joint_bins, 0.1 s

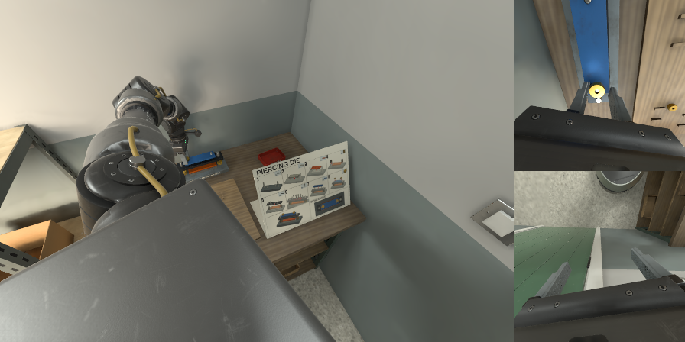R joints 120 43 -113 103 -84 21 147, 512 -342 438, 0 0 -100, 0 100 0, 110. L joints 66 76 -125 44 -40 33 -138, 266 816 120, -1 -1 -100, -54 -84 1, 35. Torso joints 936. Base. Head 52 48. Camera 99 62 801, 42 53 -74, 78 -62 0

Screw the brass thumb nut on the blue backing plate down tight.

128 128 128 128 128 128 128 255 123 131 141 130 123 122 163 81 128 128 128 128 128 128
